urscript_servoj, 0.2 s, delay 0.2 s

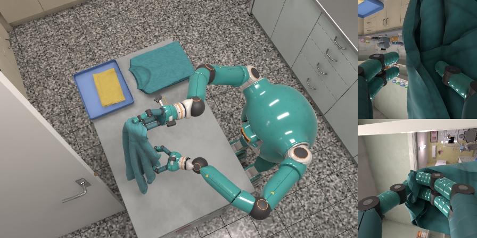R joints 142 38 -68 54 -154 55 62, 681 -48 764, 95 -1 31, 31 0 -95, 1, tips 0 -12 144, 12 6 144, -12 6 144. L joints 114 52 -80 96 49 -32 -30, 658 -56 303, 72 -61 -34, 65 76 0, 50, tips 0 34 145, 12 -33 147, -12 -33 147. Torso joints 445. Base. Camera 731 415 1794, -16 -37 -92, -90 43 -1
servoj([2.4852, 0.6568, -1.1889, 0.9405, -2.6963, 0.9576, 1.0852]) # right
rq_move(253) # right
set_thumb([0.000, -0.012, 0.144]) # right
set_index([0.012, 0.006, 0.144]) # right
set_middle([-0.012, 0.006, 0.144]) # right
servoj([1.9833, 0.9034, -1.3969, 1.6691, 0.8552, -0.5671, -0.5195]) # left
rq_move(154) # left
set_thumb([0.000, 0.034, 0.145]) # left
set_index([0.012, -0.033, 0.147]) # left
set_middle([-0.012, -0.033, 0.147]) # left
set_torso([0.445])
set_base([0.000, 0.000, 0.0000])

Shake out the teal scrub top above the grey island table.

servoj([2.4847, 0.6572, -1.1889, 0.9415, -2.6986, 0.9568, 1.0871]) # right
rq_move(255) # right
set_thumb([0.000, 0.010, 0.132]) # right
set_index([0.012, -0.007, 0.137]) # right
set_middle([-0.012, -0.007, 0.138]) # right
servoj([1.9839, 0.9037, -1.3964, 1.6707, 0.8552, -0.5686, -0.5187]) # left
rq_move(176) # left
set_thumb([0.000, 0.027, 0.145]) # left
set_index([0.012, -0.026, 0.147]) # left
set_middle([-0.012, -0.026, 0.147]) # left
set_base([0.000, 0.000, 0.0001])
